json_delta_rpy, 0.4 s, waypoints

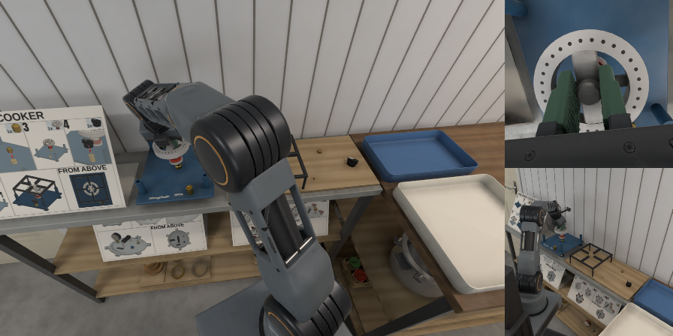R 600 106 954, 36 -12 -92, -33 -94 0, 22. Base. Head -27 47. Camera 11 130 1407, 61 -31 -73, -45 -89 0

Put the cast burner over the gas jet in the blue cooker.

{"arm": {"position": {"x": 1.7, "y": -0.9, "z": -12.3}, "grip": 0.00}}
